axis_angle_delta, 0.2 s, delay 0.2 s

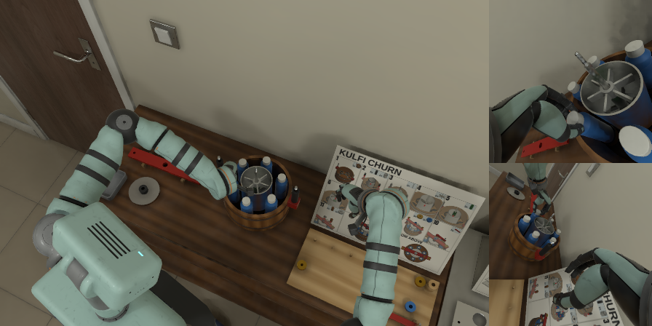R 585 -246 289, 0 1 -100, 48 88 1, 40, tips 12 13 105, 17 65 105, 3 65 105. L 513 94 158, 1 0 -100, -82 -57 -1, 18, tips 13 -24 104, 18 -55 105, 4 -54 105. Base. Camera 64 -359 1352, 38 33 -86, 61 -79 -4

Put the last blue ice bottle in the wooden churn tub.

right position: 0.0 0.0 0.0; gripper: 4.0; thumb: 0.0 0.0 0.0; middle: 0.0 0.0 0.0
left position: -0.1 0.0 -0.6; rotation: 0.49 -0.87 0.00 0.5; gripper: 0.3; thumb: 0.1 -1.6 -0.5; index: 0.0 1.0 -0.3; middle: 0.0 0.6 -0.2
base: 0.0 0.0 0.0
